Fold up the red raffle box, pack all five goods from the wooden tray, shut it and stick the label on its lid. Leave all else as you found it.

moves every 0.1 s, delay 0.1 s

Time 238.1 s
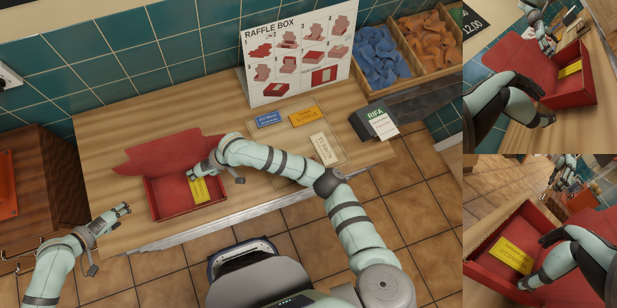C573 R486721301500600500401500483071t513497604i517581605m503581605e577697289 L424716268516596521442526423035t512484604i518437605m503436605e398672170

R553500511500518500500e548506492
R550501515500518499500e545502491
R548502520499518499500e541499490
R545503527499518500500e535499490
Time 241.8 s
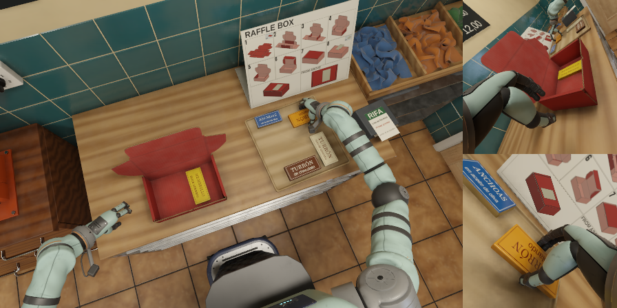C573 R576748366500600500463500593054t513505605i517572605m503572605e616700278 L424716268516597521442526423035t512484604i518437605m503436605e398672170

Rt500507500i500497500m500499500
Rt501519498i500492499m500497499
Rt502531495i500486498m500495498
R500496499i500485498m501492498
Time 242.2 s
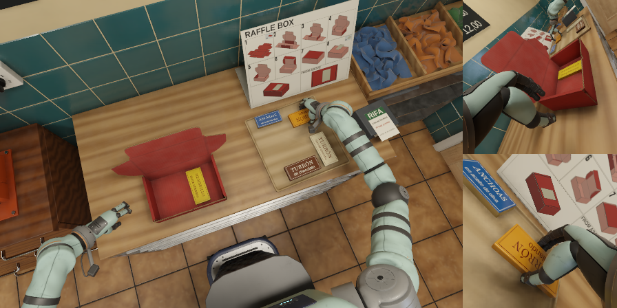C573 R576748366500600500463500593050t513507605i518570605m503571605e616700278 L424716268516597521442526423035t512484604i518437605m503436605e398672170

R500483498t502529494i500481497m501488498
R498468497i499480497
R490461489500495500500m500488498
R480460479500489500500
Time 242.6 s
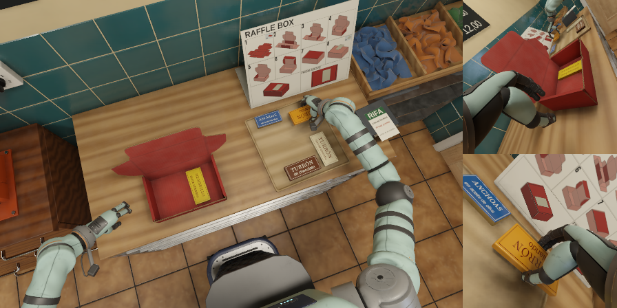C573 R574737364500600500461500592049t513508605i518570605m504570605e619696279 L424716268516597521442526423035t512484604i518437605m503436605e398672169

R473468471500486500500
R468477466500485500500
R465486463499484500500
R464492462499484501500
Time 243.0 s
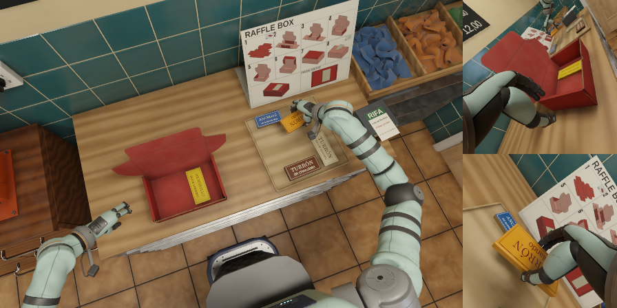C573 R560727350501600500441500581049t513508605i517570605m503570605e623694277 L424715268516597521442526423035t512484604i518437605m503436605e398672170

R463495462499485501500
R463495462499485500500
R463495462499484500500
R463495461499484501500e488508503
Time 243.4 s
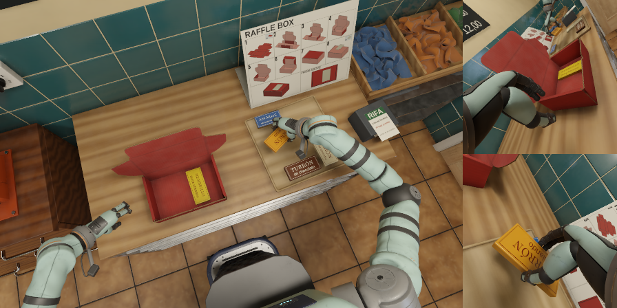C573 R546725336501600500426500568049t513508605i517570605m503570605e621696277 L424716268516597521442526423035t512484604i518437605m503436605e398672170

R463494461499484501500e485509504
R463494461500484500500
R463495462500484501500
R463496462499484501500
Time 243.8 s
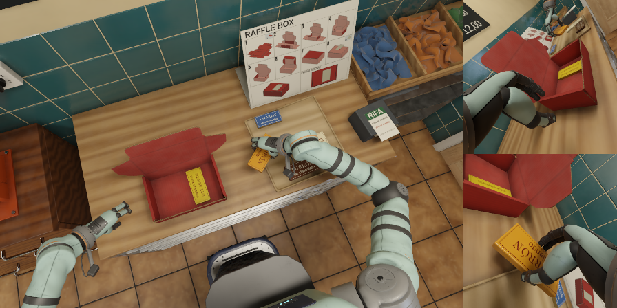C573 R527724317500600500411500545049t513508605i517570605m503570605e614699280 L424716268516597521442526423035t512484604i518437605m503436605e398672170

R461496465499484500500
R458496470499484500500
R454497477500485501500e459505509
R452498483500485501500e454505507
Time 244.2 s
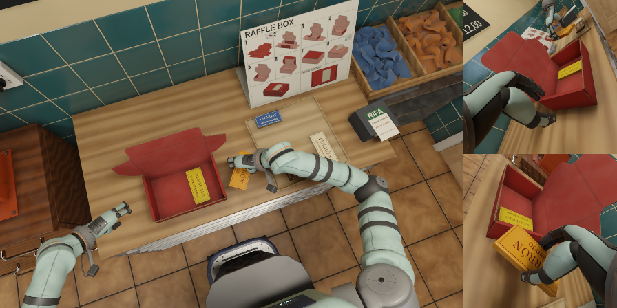C573 R510723305501600500403501525049t513508605i517570605m503570605e604700284 L424716268515597521442526423035t512484604i518437605m503436605e398672170

R451498486500485501500
R450499487500485501500
R450499487500484501500
R450499488500484501500
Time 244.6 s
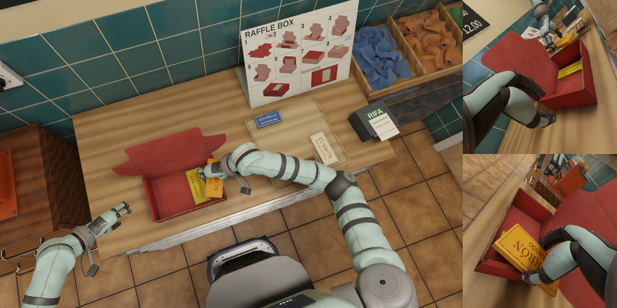C573 R488723299501600499400501502049t513508605i517570605m503570605e583700287 L424716268516597521442526423035t512484604i518437605m503436605e398672170

R450499488500485501500
R449499487501486501500
R449499487501485501500
R454498488500486501500
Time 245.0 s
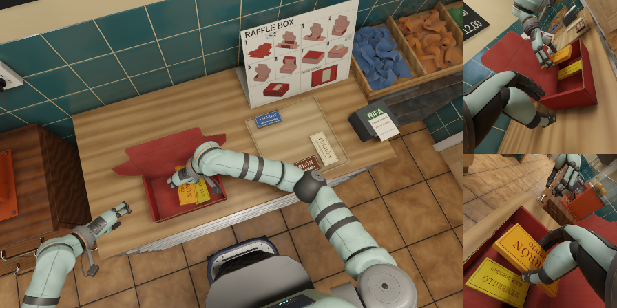C573 R462724293501600499403501475049t513508605i517570605m503570605e553693284 L424716268515597521442526423035t512484604i518437605m503436605e398672170

R473498493500492501500
hold
R502498500
R503498500501500501500
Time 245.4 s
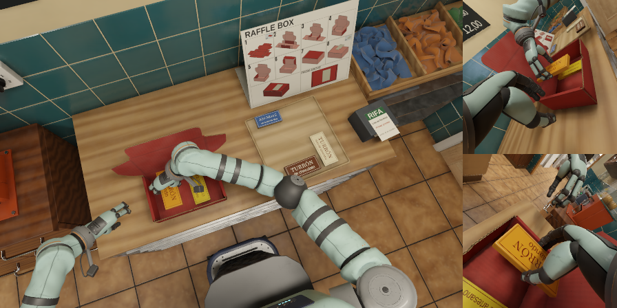C573 R454724291501600499405501468049t513508605i517570605m503570605e545689281 L424716268516597521442526423035t512484604i518437605m503436605e398672170

R502501499
R501518499
R500536499
R501542499
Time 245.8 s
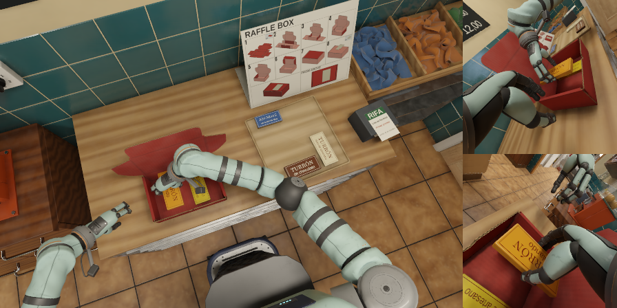C573 R454732291500600500405500468049t513508605i517570605m503570605e545693279 L424716268516597521442526423035t512484604i518437605m503436605e398672169

R501541499
R501532499e495506492
R502521499e497499498
R502510500e498498500
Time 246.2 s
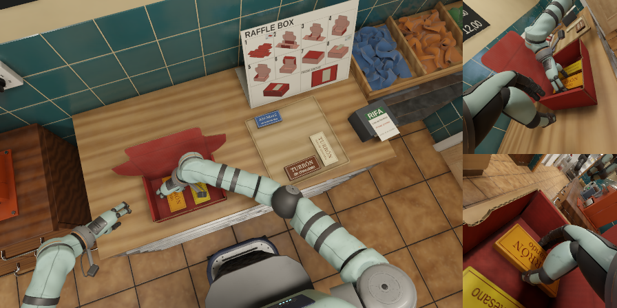C573 R454747291500600500405500468049t513508605i517570605m503570605e544697276 L424716268516597521442526423035t512484604i518437605m503436605e398672170

Rt500528494i500481497m500489498
hold
hold
hold
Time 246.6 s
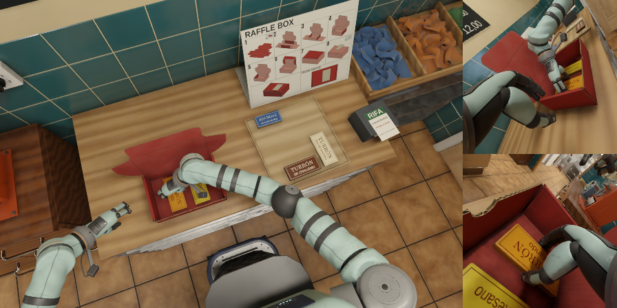C573 R454749291500600500405500468049t512508604i517570605m503570605e544696276 L424716268516597521442526423035t512484604i518437605m503436605e398672170

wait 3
R502497499
Rt503529494
hold
hold
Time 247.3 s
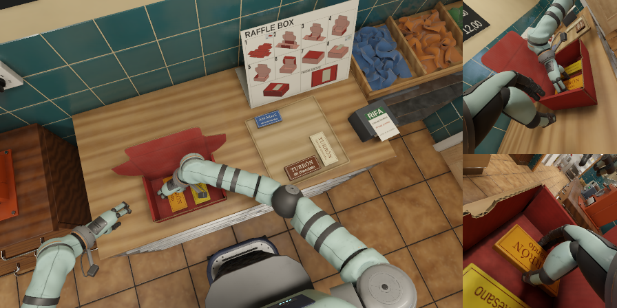C573 R454748291500600500405500468049t512508604i517569605m503570605e544696276 L424716268516597521442526423035t512484604i518437605m503436605e398672170

R501499500t501515498i500490499m500494499
R501500500t499500500i500499500m500500501
R502500499t499499500i500501500m500501500
R502496499t499499500i500502500m500502500
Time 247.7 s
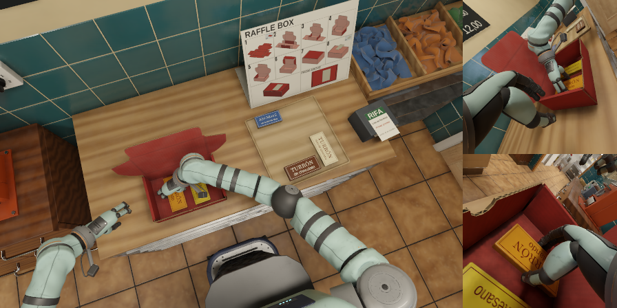C573 R454749292500600500405500468050t512507604i517570605m503570605e544696276 L424716268516597521442526423035t512484604i518437605m503436605e398672170

R502479500t500499500i500502500m500502500
R502461500t500498500i500503500m500503500
R503451499t501492500i500508500m500508500
R505448500t501491500i500509500m500509500
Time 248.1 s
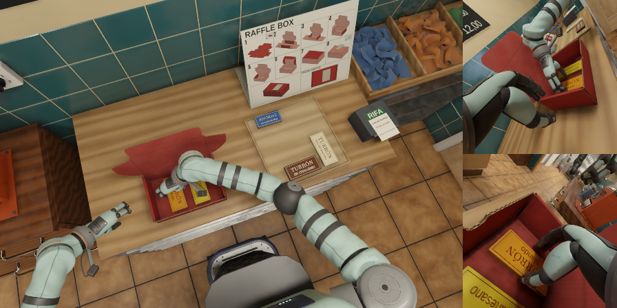C573 R455738292500600500405500468056t512504604i517573605m503574605e546692281 L424716268516597521442526423035t512484604i518437605m503436605e398672170

R519457504t501494500m500506500
R534469508
R546483511499499500500
R552494512
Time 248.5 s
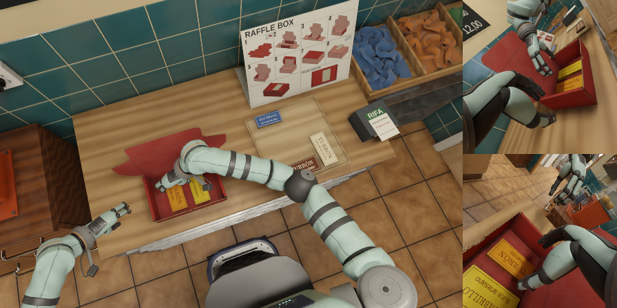C573 R462722294500600501405500468071t512497604i518581605m503581606e554689287 L424716267516596521442526423035t512484604i518437605m503436605e398672170

R554499513
R553500513499499499500
R553500512
R553500512499499499500
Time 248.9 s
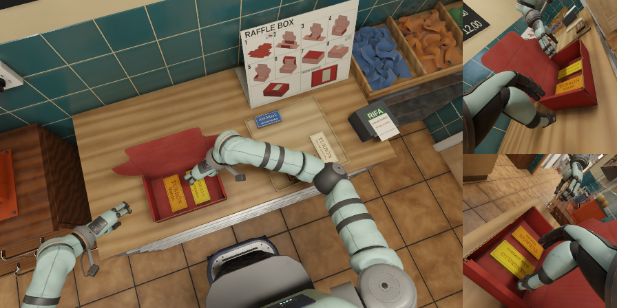C573 R488721300500600500406500467071t513497604i517581605m503581606e581692291 L424716268516597521442526423035t512484604i518437605m503436605e398672169

R553500514499498500500
R554501515
R553502515
R552503516499499499500
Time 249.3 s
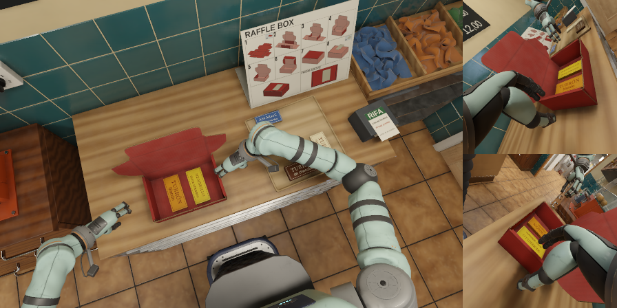C573 R511721306499600500406499466071t513497604i517581605m503581606e601692289 L424716268516596521442526423035t512484604i518437605m503436605e398672169

R552504518
R553505519
R552505518500499499500
R552505518e526498487
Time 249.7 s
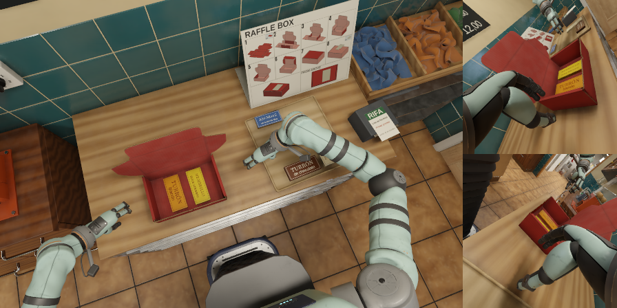C573 R533723314500600500406500465071t513497604i517581605m503581606e616690284 L424716268516596521442526423035t512484604i518437605m503436605e398672169

R551505519500499500500
R551505519
R551505518
R551505518500499499500
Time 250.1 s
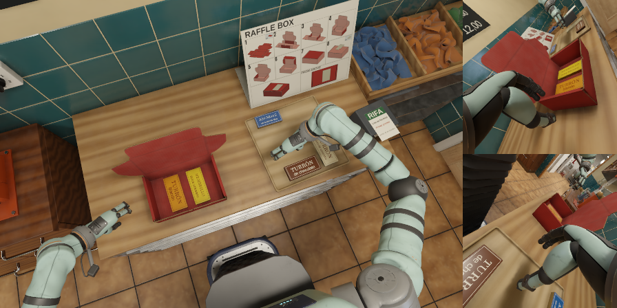C573 R556725322499600500407499463071t513497604i517581605m503581606e626688279 L424716268516597521442526423035t512484604i518437605m503436605e398672169

R551505518
R551504518
R551504517500499499500
R547504516
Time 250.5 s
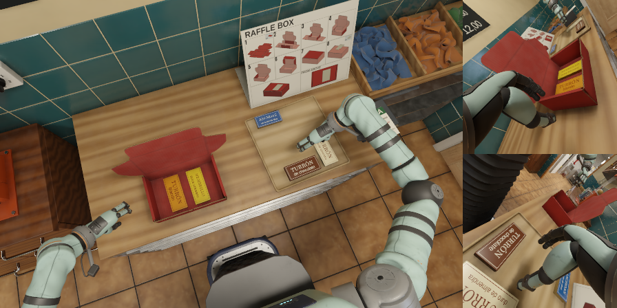C573 R576728330500600500407500463071t513497604i517581605m503581606e630685277 L424715268516597521442526423035t512484604i518437605m503436605e398672170

R529502510
hold
hold
hold
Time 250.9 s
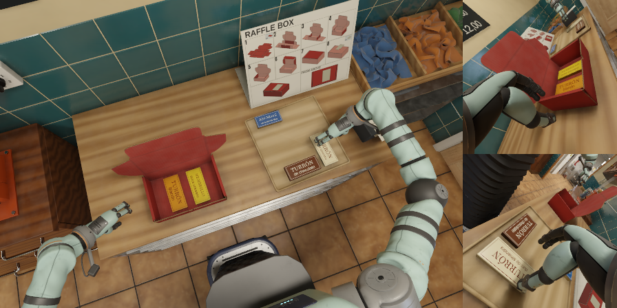C573 R589729334500600499408500462071t513497604i517581605m503581606e630683277 L424715268515597521442526423035t512484604i518437605m503436605e398672170

R500499499500500500500
R501502499
R500514499
R500527499
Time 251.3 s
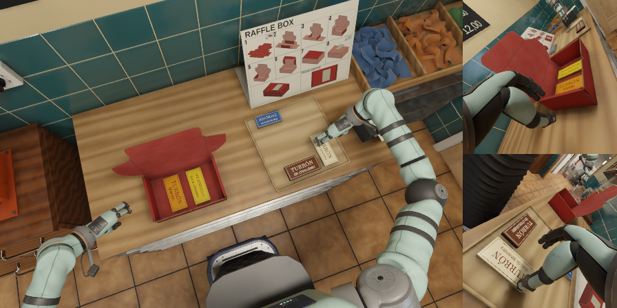C573 R589730334500600499408500462071t513497604i517581605m503581606e630684277 L424715268516597521442526423035t512484604i518437605m503436605e398672170

R500532499
R499530499
R500524499
R501516499
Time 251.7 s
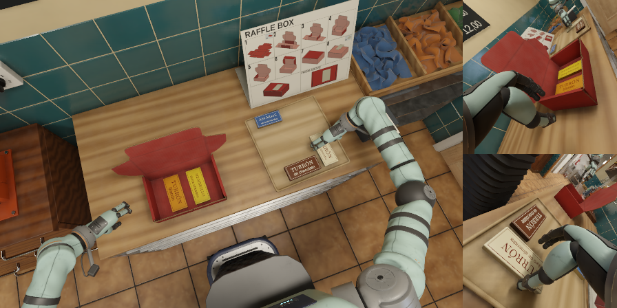C573 R589743334500600499408500462071t513497604i517581605m503581606e626690277 L424715268515597521442526423035t512484604i518437605m503436605e398672170

R500507499
hold
hold
hold
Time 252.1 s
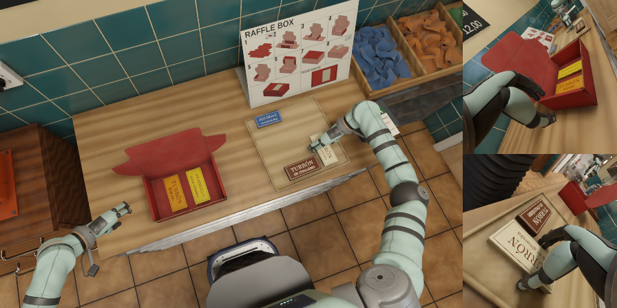C573 R588748334500600499408500462071t513497604i517581605m503581606e625693277 L424715268515597521442526423035t512484604i518437605m503436605e398672170

hold
hold
R500499499
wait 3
Rt500506500i500495500m500495500
Rt500511500i500489500m500489500
Rt500512500i500488500m500488500
Rt500512500i500489500m500488500
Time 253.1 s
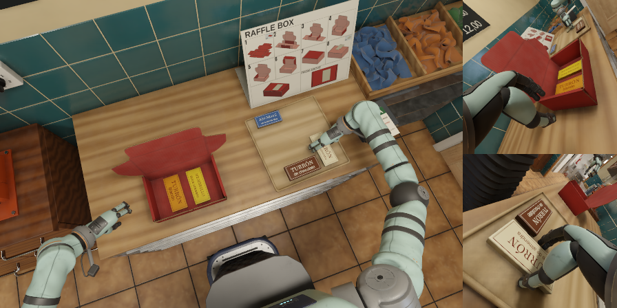C573 R588748334500600499408500462062t513502605i517576605m503576606e625693277 L424715268516597521442526423035t512484604i518437605m503436605e398672170

Rt500501500i500501500m500500499
Rt501511500i500495500m500498499
Rt501522497i500489499m501495498
Rt502528496i500483498m501492499
R500490499t501526496m500491499
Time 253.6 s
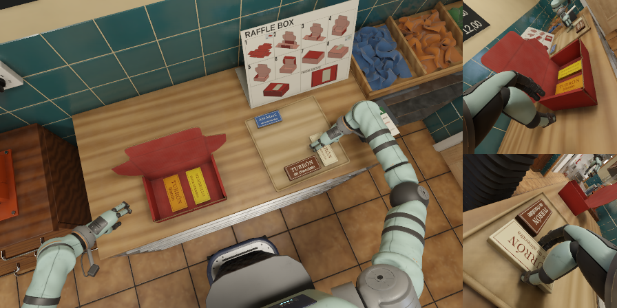C573 R588748334500600499408500462050t513508605i518571606m503571605e625693277 L424715268515597521442526423035t512484604i518437605m503436605e398672170

R500475499t501528494i499480497m500488498
R494464496
R482460491500501500500
R471464487t502528494i500481497
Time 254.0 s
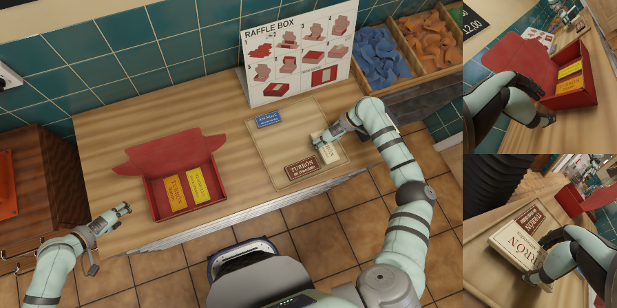C573 R586737333501600500408500462049t512509605i517570606m503571605e629687277 L424715268515597521442526423035t512484604i518437605m503436605e398672169

R462472483
R456482482499501501500
R453489482
R452493481500501501500
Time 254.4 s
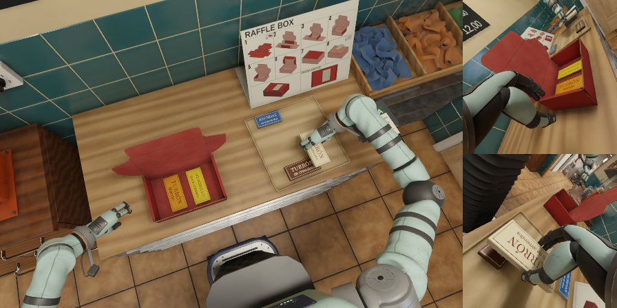C573 R571727328501600500407501463049t513509605i518570605m503571605e629686277 L424715268515597521442526423035t512484604i518437605m503436605e398672170

R452494480
R452495479
R452495479
R452495480500501501500
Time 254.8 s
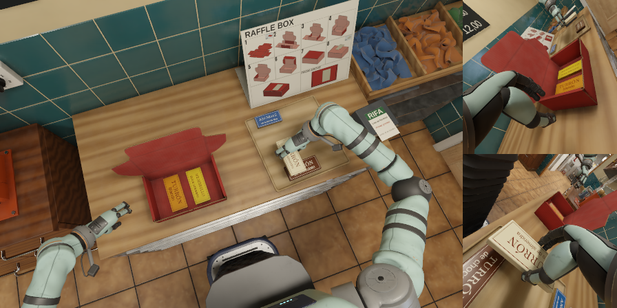C573 R548725318501600500407501464049t513509605i518570605m503571605e621689282 L424716268515597521442526423035t512484604i518437605m503436605e398672170

R452495480
R452495480500501501500
R453495480e467509510
R452495481500501501500
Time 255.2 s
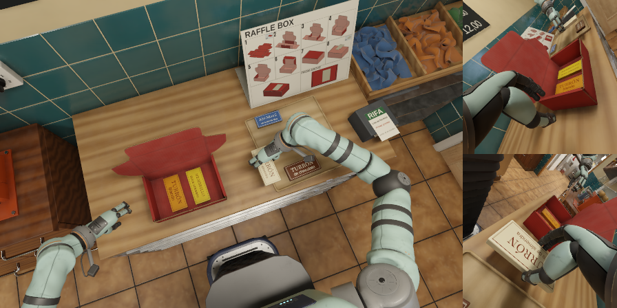C573 R526723310501600500406501465049t513509605i518570605m503571605e608692287 L424716268515597521442526423035t512484604i518437605m503436605e398672170

R450496484
R450498487
R450499490500501501500
R450499492
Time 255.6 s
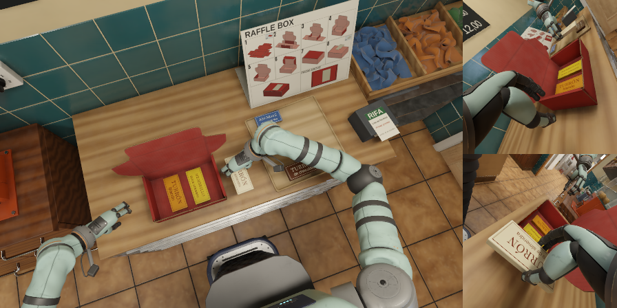C573 R506723304501600500406500466049t513509605i518570605m503571605e594693290 L424716268515597521442526423035t512484604i518437605m503436605e398672170

R450499492
R451499492501501501500
R451499492
R462499494500501501500t503528494
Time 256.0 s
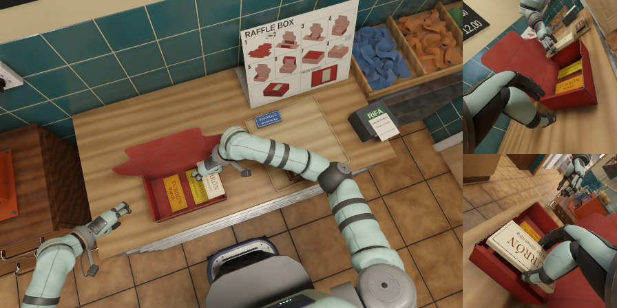C573 R484723301501600499406500467049t513509605i518570605m503571605e574691291 L424716268516597521442526423035t512484604i518437605m503436605e398672169

R483499497
hold
hold
hold
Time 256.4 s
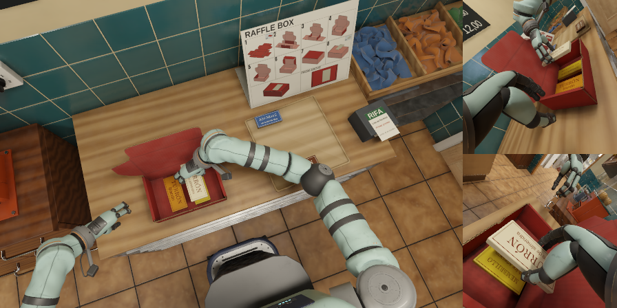C573 R473723300500600499405500468049t513509605i518570605m503570605e564690290 L424716268516597521442526423035t512484604i518437605m503436605e398672170

hold
R501516499
R501533499
R501538499
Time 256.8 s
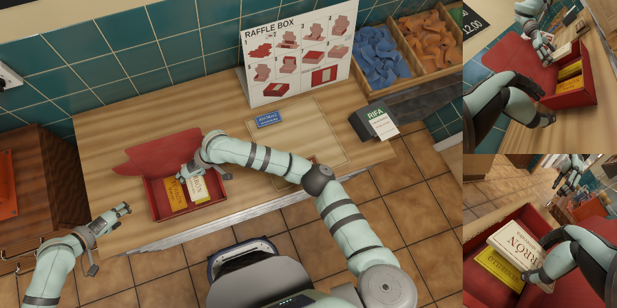C573 R473729300500600499405500468049t514509605i518570605m503570605e564694288 L424716268516597521442526423035t512484604i518437605m503436605e398672169

R502536499
R502527499
R501517499
R501507499
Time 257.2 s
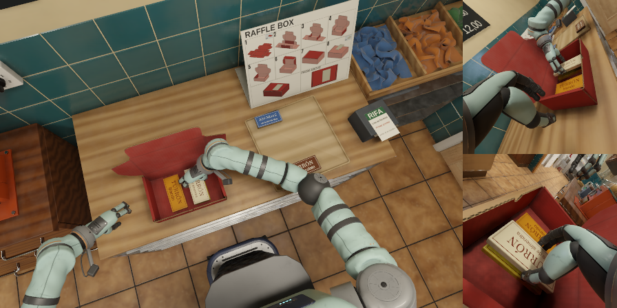C573 R474744300500600499405500468049t514509605i518570605m503570605e563700284 L424716268516597521442526423035t512484604i518437605m503436605e398672170

hold
hold
R502499500
Rt501521497i499486498m500492499
R501499499t500507500i500495500m500497500
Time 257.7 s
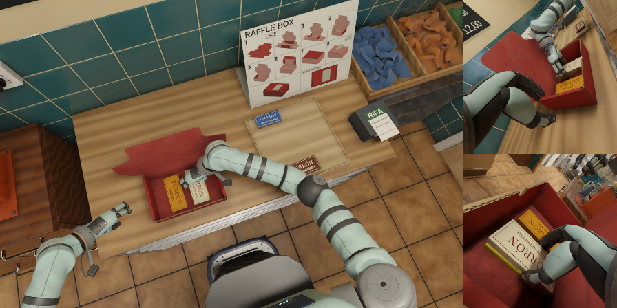C573 R473745300500600499405500468049t514509605i518570605m503570605e563700284 L424716268516597521442526423035t512484604i518437605m503436605e398672170

R501500499t500499500i500501500m500501500
Rt500499500i500501500m500501500
R502496499t500499500i500502500m500502500
R502481500t500498500i500502500m500503500
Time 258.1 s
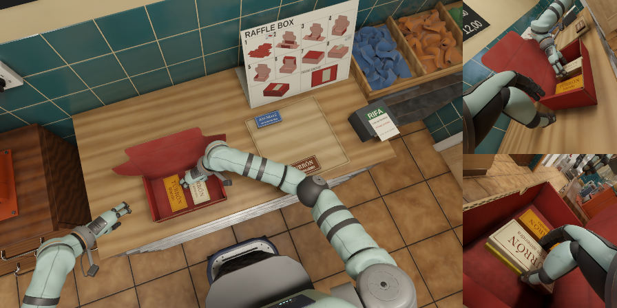C573 R473745300500600499405500468053t514506605i518572605m503572605e563700284 L424716268516597521442526423035t512484604i518437605m503436605e398672170

R502463500t500494500i500506500m500506500
R503453499500501500500t500493500i500507500m500507500
R507452500500503500500t499495500i500505500m500504500
R519463502500508500500e519489510
